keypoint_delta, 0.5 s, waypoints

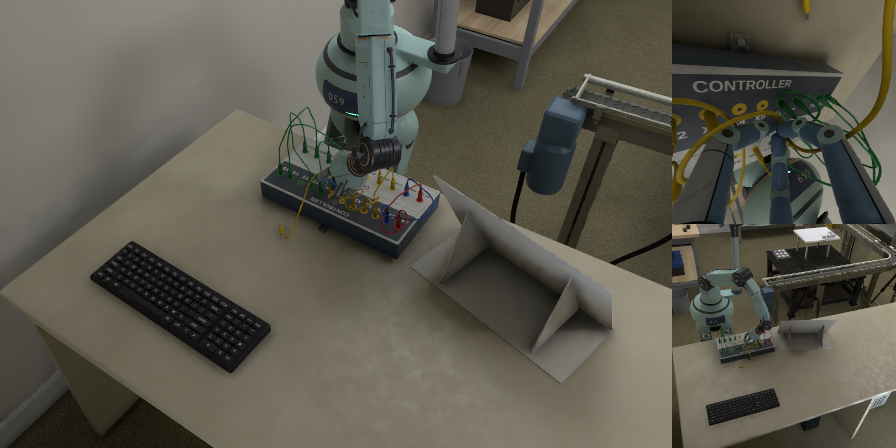R -15 1035 1164, -40 76 51, -48 -65 59, 7, tips 0 -18 147, 7 -3 141, -8 -3 141. Base. Camera 1147, 0 71 70, 100 0 0

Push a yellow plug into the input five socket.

R499509501502503497497497503t500502499i484498489m516498490 B500500500
